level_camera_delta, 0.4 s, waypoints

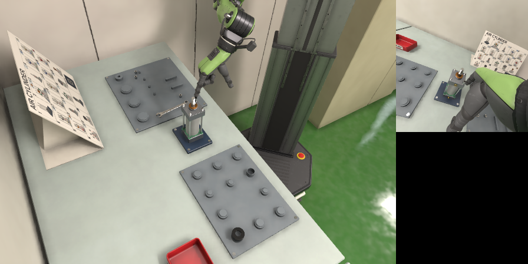R 74 708 770, 14 98 -13, -94 8 -34, 73, tips 16 -13 123, 11 107 122, 6 44 74, -10 41 66. Base. Camera 881, 2 77 64, 100 -3 0

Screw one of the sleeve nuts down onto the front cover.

R499501489499498501497t500500500i511495503m500500500r500500499 B500500501
